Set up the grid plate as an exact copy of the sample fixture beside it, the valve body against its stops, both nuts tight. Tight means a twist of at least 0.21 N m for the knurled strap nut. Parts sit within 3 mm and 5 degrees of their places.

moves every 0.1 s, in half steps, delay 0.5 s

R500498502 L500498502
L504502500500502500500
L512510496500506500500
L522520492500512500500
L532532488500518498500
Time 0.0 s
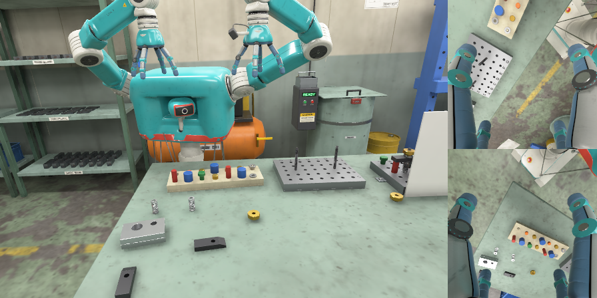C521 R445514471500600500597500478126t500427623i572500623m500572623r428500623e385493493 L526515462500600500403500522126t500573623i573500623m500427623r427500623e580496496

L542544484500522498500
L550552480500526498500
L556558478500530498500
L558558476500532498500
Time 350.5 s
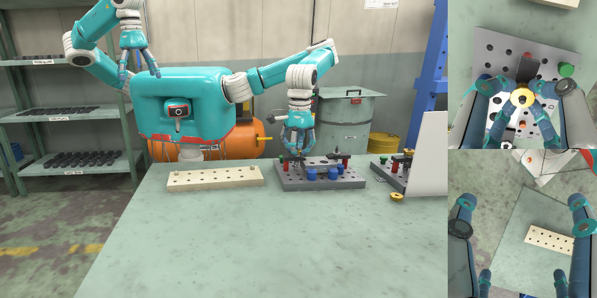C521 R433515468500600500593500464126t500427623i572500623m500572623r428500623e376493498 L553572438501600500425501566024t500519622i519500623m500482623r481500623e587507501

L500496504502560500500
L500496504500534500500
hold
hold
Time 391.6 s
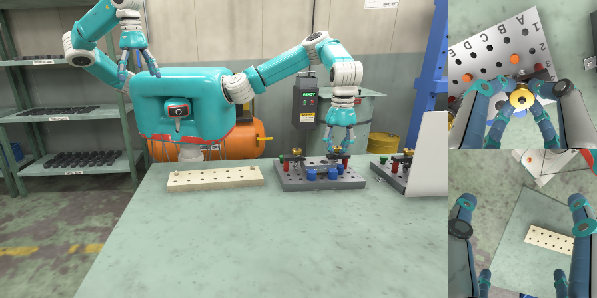C521 R433515468500600500593500464126t500427623i572500623m500572623r428500623e376493498 L583571438500600500599500511024t500518623i519500623m500481623r481500623e586502509

L500494502500602500500e504506502
L500494502500602500500e504504502
L500494502498602500500e502504502
L500496502500602500500e502506502
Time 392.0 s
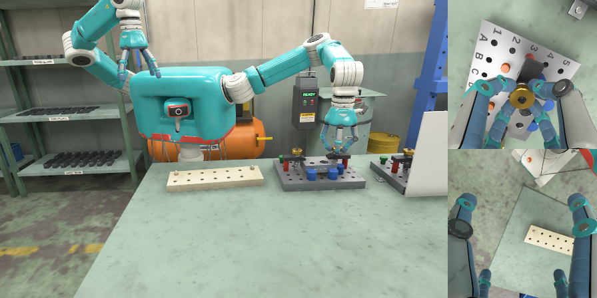C521 R433515468500600500593500464126t500427623i572500623m500572623r428500623e376493498 L583571438500600500585500447024t500518623i519500623m500481623r481500623e587503509

L500496502500602500500e502506502
L500496502500604500500e502506502
L500494504500602500500e502506502
L502494502500602500500
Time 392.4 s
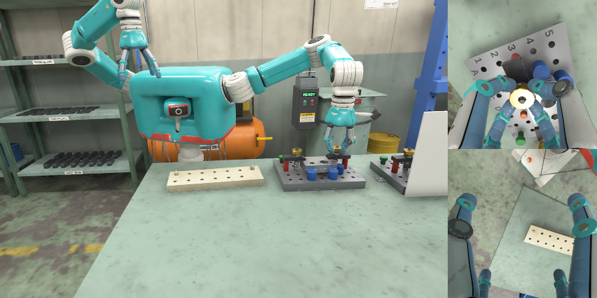C521 R433515468500600500593500464126t500427623i572500623m500572623r428500623e376493498 L583571438500600500524500403024t500518623i519500623m500481623r481500623e588504509

L502496502500602500500
L502494502500602500500m501514493r514500493
L502494502500602500500t500487494i483500492m501516492r516500492
L502494502500604500500t500486493i481500491m501518491r518500491e504508502
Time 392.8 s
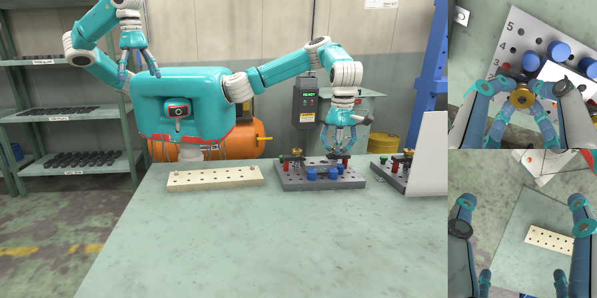C521 R433515468500600500593500464126t500427623i572500623m500572623r428500623e376493498 L583571438500600500442500419024t500518623i519500623m500481623r481500623e588506510

L502494502500602500500t500485493i480500490m501519491e504510502
L502496502500604500500e502508500
L500496500500604500500e502506500
L500496500500602500500e502506500
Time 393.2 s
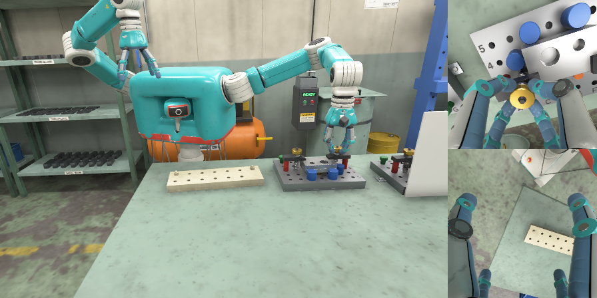C521 R433515468500600500593500464126t500427623i572500623m500572623r428500623e376493498 L583571438500600500402500481024t500518623i519500623m500481623r481500622e588506510

L500494500500602500500t500490495i486500494m501513494r513500494e502504500
L500494500500604500500i485500493m501514493e502504500
L500494500500592500500i486500494m501513494e502504500
L500494500498570500500t500488494i484501492m501515493r515501493
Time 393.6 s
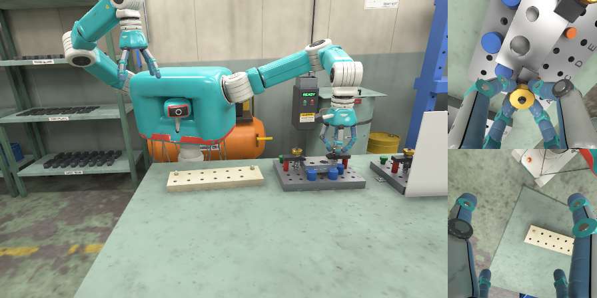C521 R433515468500600500593500464126t500427623i572500623m500572623r428500623e376493498 L583571438500600500412500547023t500518623i518500623m500481623r481500622e589508510

L500494500498544500500t500489495i486501494m501513494r513501494
L500494500500520500500i485501493m501514494
Li486501493m501513494r513501494
Li485501493m501514494
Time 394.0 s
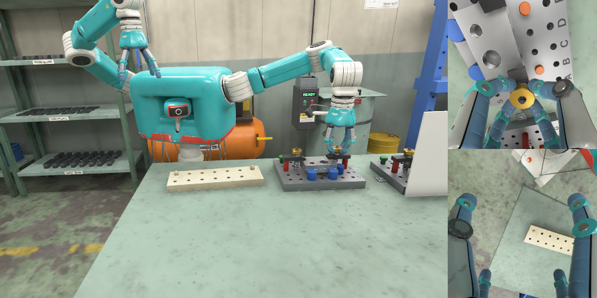C521 R433515468500600500593500464126t500427623i572500623m500572623r428500623e376493498 L583571438500600500472500596024t500518623i519500623m500481623r481500623e589509510

Lt500487494i483501492m501516492r516501492
Lt500493497i491500496m500508496r508500496
L500496500t500501500i500500501m500501500r500500501
L500496500500490500500t500502500i502500500m500498500r498500500
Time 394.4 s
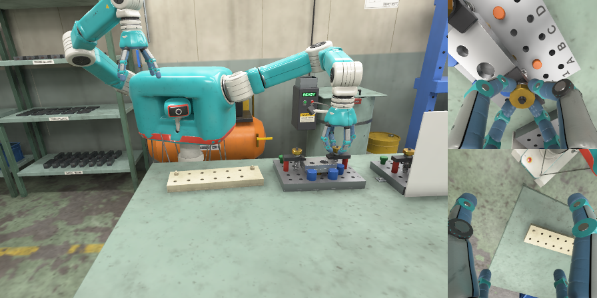C521 R433515468500600500593500464126t500427623i572500623m500572623r428500623e376493498 L583571438500600500486500599024t500518623i519500623m500481623r481500623e589509510

L500498500500468500500t500503500i503500500m500497500r497500500
L500498500500442500500t500503499i504500499m500496499r497500499
L500496502500418500500t500506500i506500500m500495500r494500500
L500496502500402500500r496500500e500498502
L500498502500398500500t500503500i503500500e500500502
L500498502500398500500r499500500e498498502
L500496502500398500500m500499500e498496502
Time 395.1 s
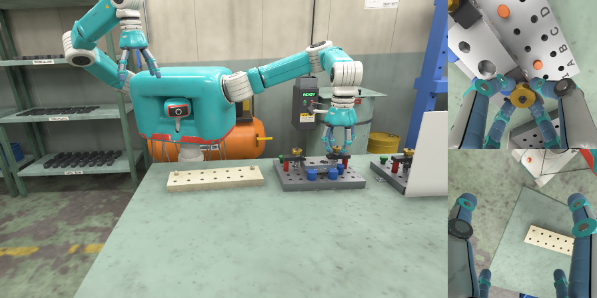C521 R433515468500600500593500464126t500427623i572500623m500572623r428500623e376493498 L583571438500600500470500595029t500522624i521500624m500479623r479500623e589508510

L500494502500398500500e498494502
L502496502500398500500e498494500
L502498502500396500500e498496500
L500496500500396500500e500496500
